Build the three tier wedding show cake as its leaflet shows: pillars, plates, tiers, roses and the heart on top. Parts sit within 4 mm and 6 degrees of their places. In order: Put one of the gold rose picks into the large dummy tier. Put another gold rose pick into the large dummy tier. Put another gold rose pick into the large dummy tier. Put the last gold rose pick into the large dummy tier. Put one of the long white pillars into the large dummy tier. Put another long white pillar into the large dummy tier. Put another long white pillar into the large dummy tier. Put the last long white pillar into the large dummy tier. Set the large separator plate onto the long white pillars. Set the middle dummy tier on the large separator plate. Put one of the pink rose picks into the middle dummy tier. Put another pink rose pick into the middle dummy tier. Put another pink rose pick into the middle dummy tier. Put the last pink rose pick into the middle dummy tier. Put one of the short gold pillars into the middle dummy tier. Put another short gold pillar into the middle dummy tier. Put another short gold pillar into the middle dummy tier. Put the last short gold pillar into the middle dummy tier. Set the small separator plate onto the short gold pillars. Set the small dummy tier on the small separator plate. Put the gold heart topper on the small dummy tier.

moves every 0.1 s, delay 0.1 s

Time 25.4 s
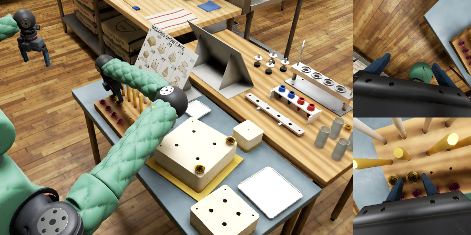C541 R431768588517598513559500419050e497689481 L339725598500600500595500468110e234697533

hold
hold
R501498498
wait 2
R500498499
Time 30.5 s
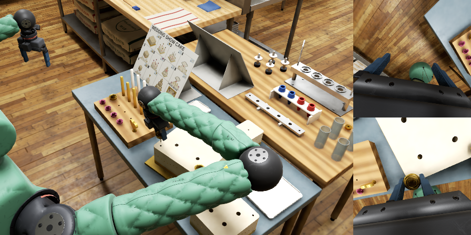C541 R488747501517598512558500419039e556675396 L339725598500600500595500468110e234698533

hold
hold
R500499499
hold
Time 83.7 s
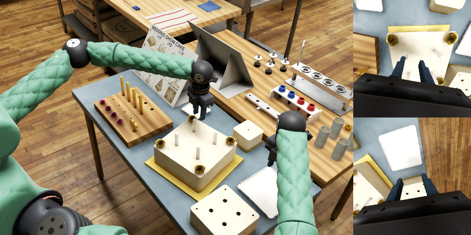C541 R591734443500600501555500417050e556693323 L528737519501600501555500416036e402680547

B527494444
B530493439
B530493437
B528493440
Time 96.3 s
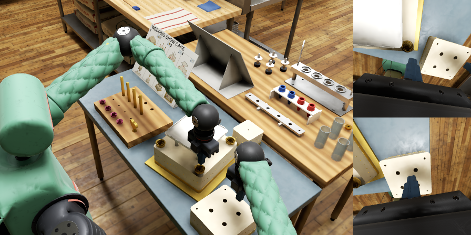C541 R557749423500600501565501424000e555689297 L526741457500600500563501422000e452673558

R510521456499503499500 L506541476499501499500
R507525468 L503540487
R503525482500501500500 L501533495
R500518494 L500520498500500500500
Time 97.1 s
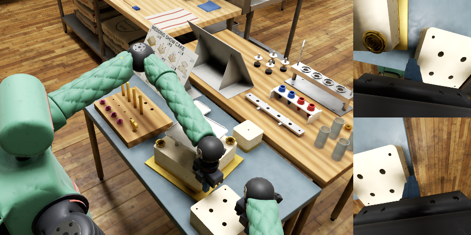C541 R562763403500600500561500421000e544699279 L530763446500600500561500421000e463684550

hold
R499498501
R498498502 L498498501
hold
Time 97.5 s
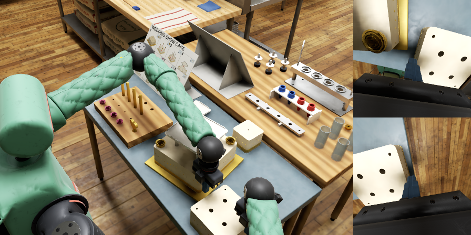C541 R562763404500600500561500421000e544699279 L530763446500600500561500421000e463684550

R498498501
hold
hold
R498510500 L498506500
R498521500e504503506 L498513500
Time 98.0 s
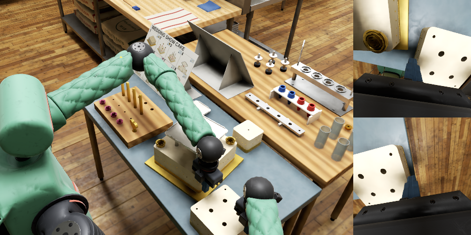C541 R562763404500600500561500421000e545699279 L530763446500600500561500421000e463685551

R499524500e504503505 L499518500
R499518501 L499517500
R498510500 L498516500
L498510500
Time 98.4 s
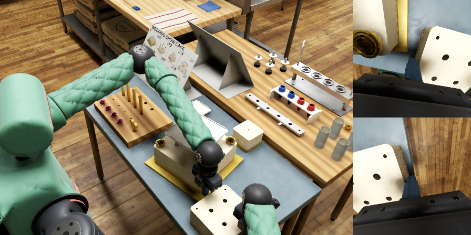C541 R562772404500600500561500421000e545700280 L530770446500600500561500421000e464688550

R497498502 L500504498
R495498505 L502500496
R495498506 L503499495
R495498505 L503499495
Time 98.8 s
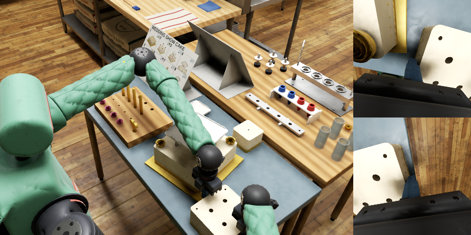C541 R561773405500600500561500421000e546700281 L530773445500600500561500421000e466690549

hold
R496499503500500500500
hold
hold
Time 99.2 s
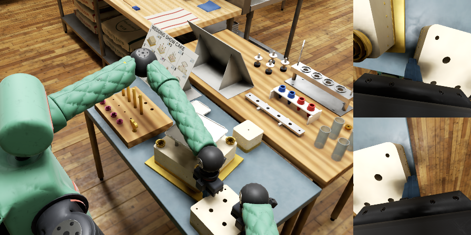C541 R561773406500600500561500421000e546700282 L531773444500600500561501421000e466690549

R497486503 L500486497
R497471503 L500471497
R496454503 L500453497e498478497
R495443503e500486502 L500443498e496472497
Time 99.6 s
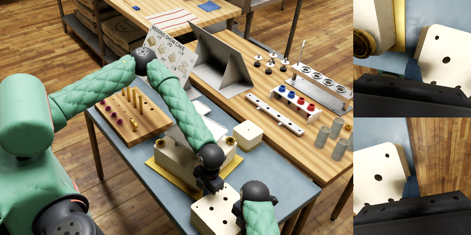C541 R561768406500600499561499421000e546699281 L531768444499600501561501421000e465688549

R495437504e502483504 L500437499e494471498
R496436508e504481509 L499436502e492473500
R494439516e509480517 L497438510e488475504
R491444525e514478525 L494444518e483480510
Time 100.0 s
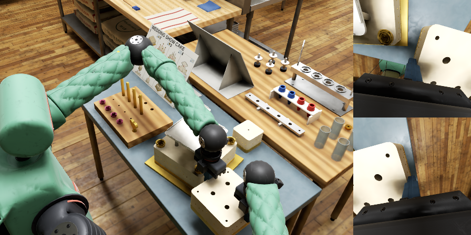C541 R560745406500600499561499421000e546693282 L531745445500600501561501421000e461674549

R489451536501498500500e519475536 L490451529499498499500e476483517
R487460546501496500500e522474544 L486460536499496499500e471488522
R485470553501495500500e524475551 L484470543499496500500e467494526
R484476556501496500500e523477555 L483476546499496500500e465499528
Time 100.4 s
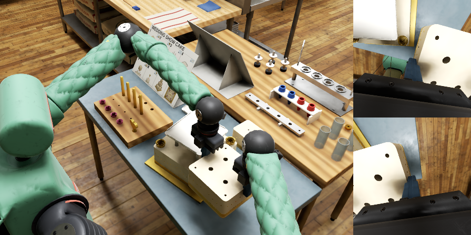C541 R558726418500600499563499422000e552683294 L527726456500600501563501423000e450666556

R483481558501496500500e522478558 L483480549499496500500e463502528
R483483557501496500500e519481558 L482483548499496500500e463504526
R483483558502495500500e516481560 L482483549499496499500e462504525
R483483558502496500500e513483560 L482483548499496499500e462505524
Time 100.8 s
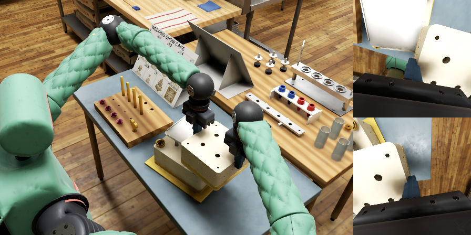C541 R553719441500600498567499426000e560673316 L520719477500600501568501426000e434664568

R483483558502496500500e511484561 L483483548499496500500e463505521
R483484558501496500500e509486562 L483483548499496500500
R483484558501496500500e506487563 L483484549499496500500
R483487558501496500500e504490562 L482487548500496499500
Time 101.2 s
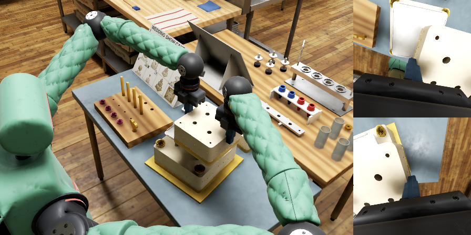C541 R547713463500600499571499430000e564665339 L513713497500600500572500430000e416665578

R484501553502496500500e503498557 L484500543500497499500
R485515545502496500500e504506550 L487514537499498499500
R489524529e504512535 L492524523499498500500
R494523514e504513519 L497523509
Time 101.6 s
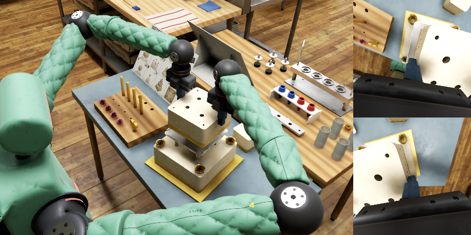C541 R542714484501600499575499434000e565663360 L506714516500600500575500434000e400669584

R496515504 L500514499500500500500
hold
R496497500 L501497495
hold
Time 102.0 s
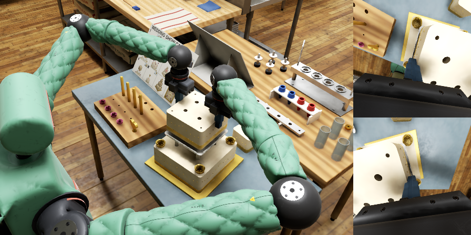C541 R541721487501600499575499434000e566665363 L505721520500600501575501434000e398672586

L501498497
hold
hold
hold
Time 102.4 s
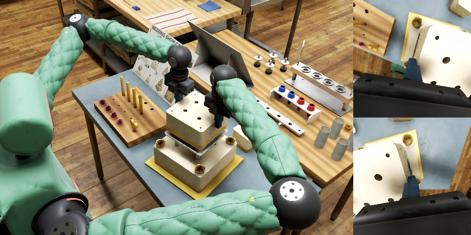C541 R541721487501600499575499434000e566665363 L505721520500600501575501434000e398673586

hold
hold
R497502501 L501502495
R497507500 L501506495
R497508501 L501508495
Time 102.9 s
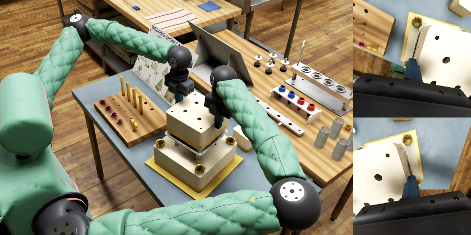C541 R541722487501600499575499434000e566665363 L505722519500600501575501434000e398673586

R497505501 L502506496
R497504501 L501504496
R496503501 L501503496
hold
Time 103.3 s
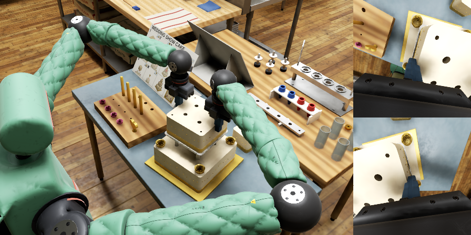C541 R542726487501600499575499434000e566667363 L505726519500600501575501434000e399675586

hold
L501498497
R497498502
R497498501 L501498498
R501498498 L497498501
R504496495 L494496503
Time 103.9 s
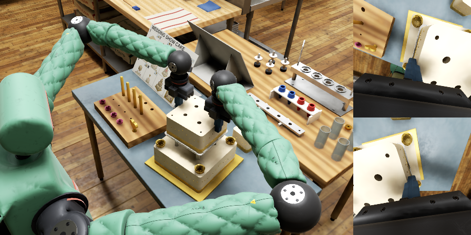C541 R542726487501600499575499434000e566668363 L505726519500600500575501434000e399675587

R504487495 L494486503
R503476495e498493499 L494475502500500500510
R505468490500501500500e497490494 L485474506500501500507
R511469481500504500500e497492485 L473484513500502500510
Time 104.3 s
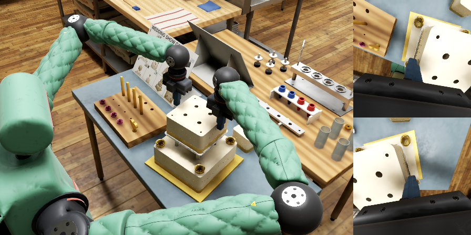C541 R543720485500600500575500434000e566666361 L502720521500600500575500434001e396674587

R519483470500508500500e499501473 L463503519500503500500
R525498462500511500500e501510465 L458519520500504500505
R529509457500512500500e501515460 L457529521500504500500
R530511455500512500500e499515459 L457531521500504500506
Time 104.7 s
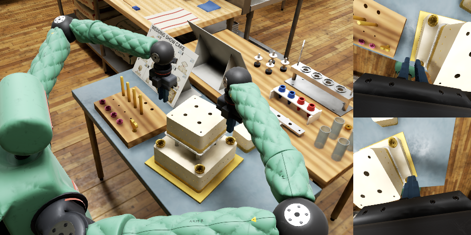C541 R553716470500600500565500424000e565666344 L485725529501600500571499430015e376679591

R529511454500512500500e497514460 L456531522500505500500
R529510455499512500500 L456530522500505501505
R528510456499512500500 L456529521500504501500
R529511456500512500500 L456531522500504500506e449522498
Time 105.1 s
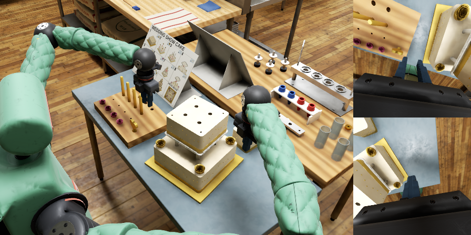C541 R564720455500600500554500416000e564670330 L470736537500600500567500426026e359686593

R528511456500512500500 L456530522500504500500e449520495
R526510459500511500500 L456530521500504500505e448521493
R521508467500508500500 L456530521500504501500e450521491
R515505477500506500500 L457531521500504500505e450520488
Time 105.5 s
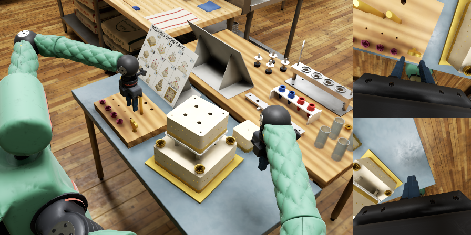C541 R576725436500600500538500408000e559678311 L449751547500600500562499422037e330697590

R508502488 L462534520500504500500e458517487
Re501499503 L468536516501503500500
L480533510
L490525504500501500500
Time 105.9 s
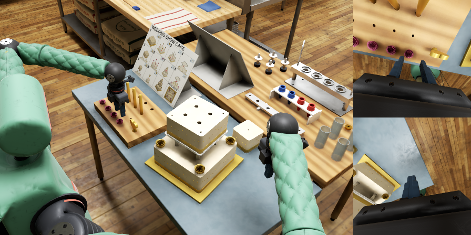C541 R578726433500600500536500407000e558679308 L437764554501600500559500419042e316702585

L497516500
hold
hold
hold
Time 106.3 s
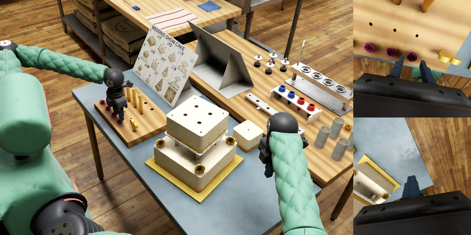C541 R578726434500600500536500407000e558678308 L436770554500600499558499419042e313704584

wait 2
R500499497 L500498498
hold
L500498498
hold
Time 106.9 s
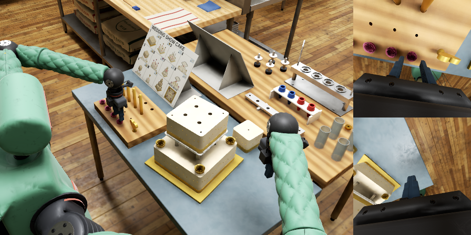C541 R578726433500600500536500407000e558679308 L436769554501600500558499419042e314704584

hold
L500510500
R499499499 L500520500
L500522500
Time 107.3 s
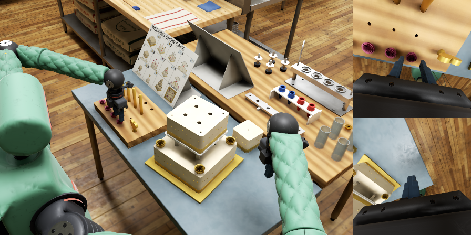C541 R578726433500600500536500407000e558679308 L436772554500600500558499419042e314704584

L499516499501500500500
L499508499
hold
L500499499500500500500
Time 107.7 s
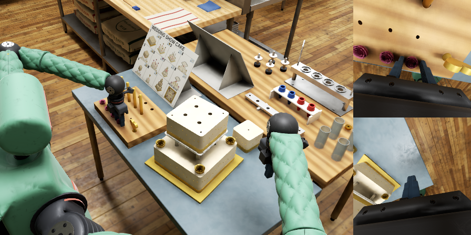C541 R578726433500600500536500407000e558679308 L436778554500600500558500419042e315706585

L500499499500500500479
hold
hold
hold
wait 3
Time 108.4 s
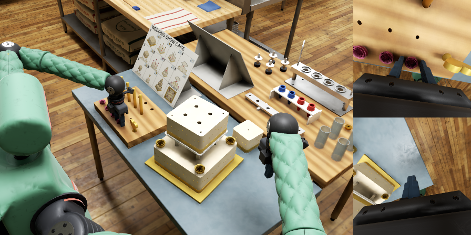C541 R578726433500600500536500407000e558679308 L436778554500600500558500419037e315706585

hold
L500496499
L500485499500500500492
L500472499
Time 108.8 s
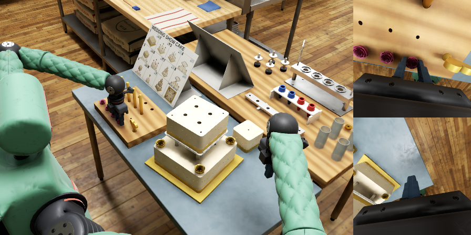C541 R578726433500600500536500407000e558679308 L436777554500600500558500419029e315706585

L499457499
L500446499
L502440497
L507439493
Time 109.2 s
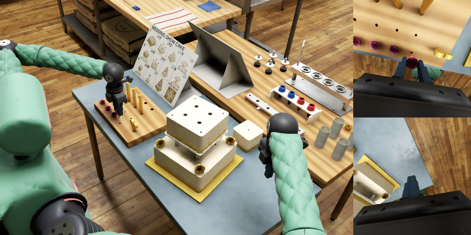C541 R578726433500600500536500407000e558679308 L436759554501600500558500419029e314703584

L514444487e528481509
L521448481e538475511
L528455474e547475513
L534461469e557475513
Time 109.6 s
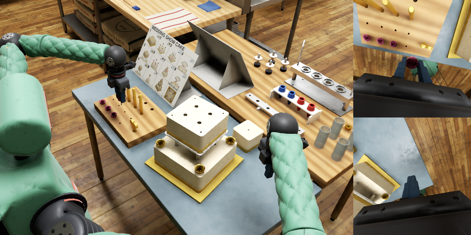C541 R578726433500600500536500407000e558679308 L443738549500600500558500419029e322696587

L538468465
L540473464
L541474463
L541474462e565474502
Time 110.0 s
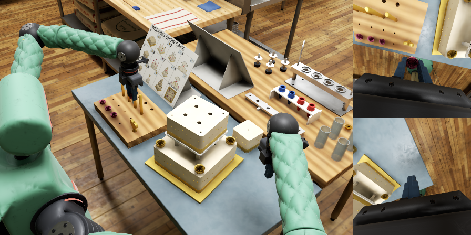C541 R578726433500600500536500407000e558679308 L459725535500600500559500419029e344686591

L540475463e564473497
L540475463e563475494
L541475463e563478492
L540475464e561479489
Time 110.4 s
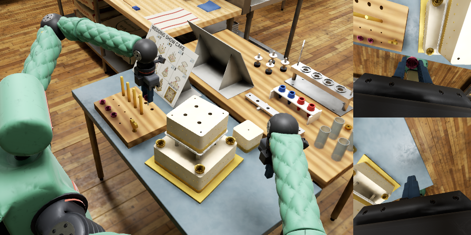C541 R578726433500600500536500407000e558679308 L476715520500600501558501419029e370675591

L539475465e558479486
L540475464e558480483
L540475464e557481480
L540475464e556481477
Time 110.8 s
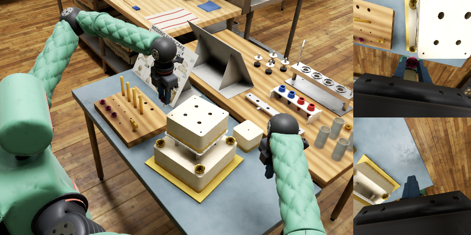C541 R579726433500600500536500407000e558679308 L495704503500600500558501419029e399662583

L539475465e552483476
L540475464e553484473
L541478463e553486471
L540485464e551490470
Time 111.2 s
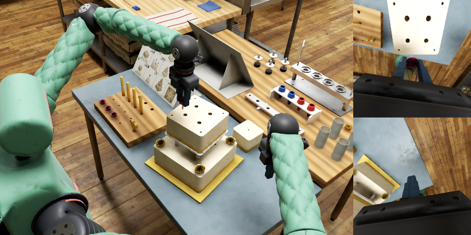C541 R579726433500600500536500407000e558678308 L513695488500600500558501419029e420654572

L534505469e544500475
L527524475
L515532486
L506528495
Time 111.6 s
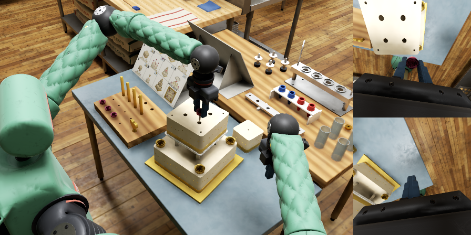C541 R579726433500600500536500407000e558679308 L524700478499600501558501419029e431654565

L499515499
hold
hold
hold
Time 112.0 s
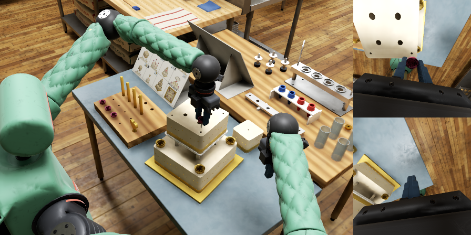C541 R578726433500600500536500407000e558679308 L525706478500600500559500419029e434658565

L499499500
hold
L498499502
L497499503
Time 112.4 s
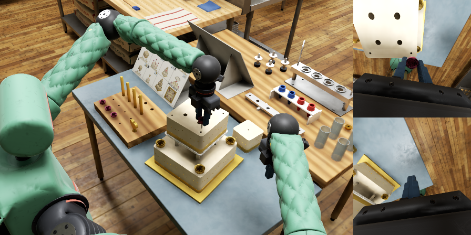C541 R579726433500600500536500407000e558679308 L525706477500600500558500419029e434658565

hold
L498499500
hold
hold
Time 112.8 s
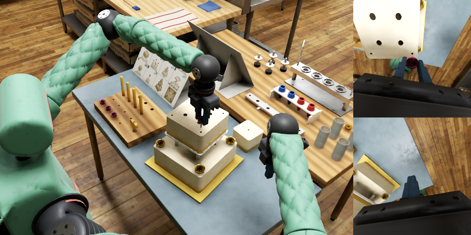C541 R578726433500600500536500407000e558679308 L525706478500600500558500419029e434658565

L498506500
L498513500
L498515500
L499512501e506508500
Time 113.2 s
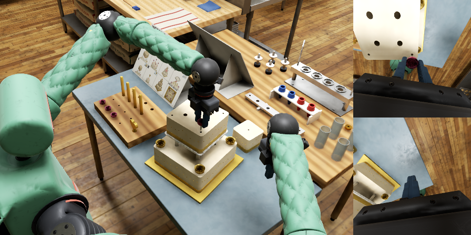C541 R578726433500600500536500407000e558679308 L525710478500600500558500419029e434659566

L499513501e505507500
L498515500
L498515500
L498512500
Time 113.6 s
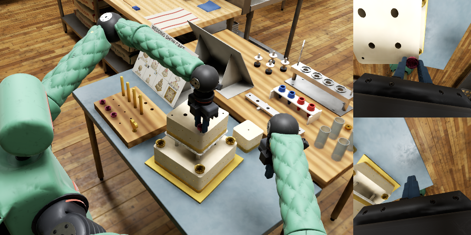C541 R578726433500600500536500407000e558679308 L525717478500600500558500419029e435662567

L498506500
L498502500
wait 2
L499500500500500500513
hold
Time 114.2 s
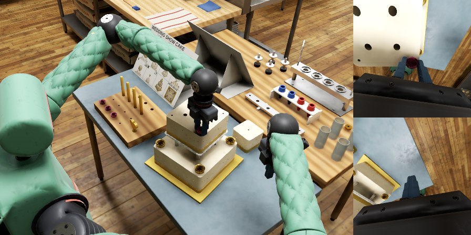C541 R578726433500600500536500407000e558679308 L525719478500600500558500419029e435663567

hold
hold
hold
hold
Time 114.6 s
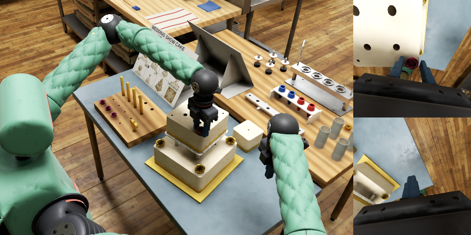C541 R579726433500600500536500407000e558679308 L525719478500600500558500419042e435663567

L498491500
L498479501
L494466505
L486457512e485485503
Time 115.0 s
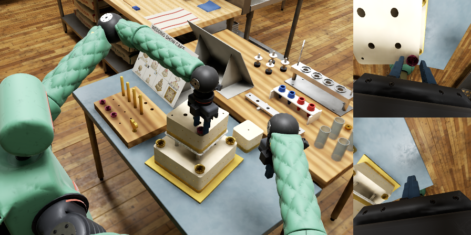C541 R579726433500600500536500407000e558679308 L524712479500600500558500419042e434661567

L475465522e474490511
L464486532e464502521
L457506538e458515528
L457515539e456519528
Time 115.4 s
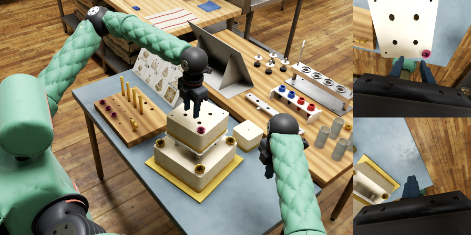C541 R578726433500600500536500407000e558679308 L514704488500600500558500419042e423657572

L458518538e456521525
L458519537e453522524
L458519536e452523522
L458518537e451523519
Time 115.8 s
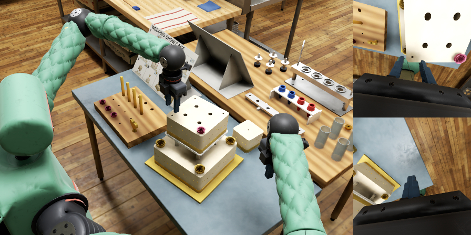C541 R579726433500600500536500407000e558679308 L497712504501600500558500419042e402665583

L457519538e448524517
L457519537e447524514
L457519538e446524511
L459518537e447524508
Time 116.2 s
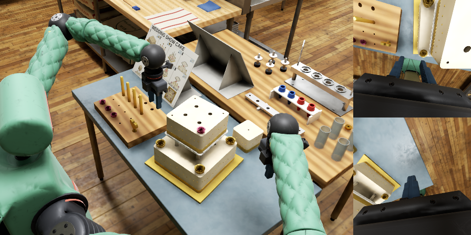C541 R578726433500600500536500407000e558679308 L479720519501600500558500419042e379674590

L458519538e443525506
L458519538e444525502
L457519538e442524499
L457519538e442525496
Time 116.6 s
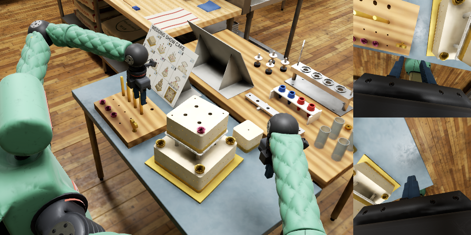C541 R578726433500600500536500407000e558679308 L460730536500600500558500419042e347686592

L458519537e444523493
L458519537e446523490
L459520536e449520487
L460523536
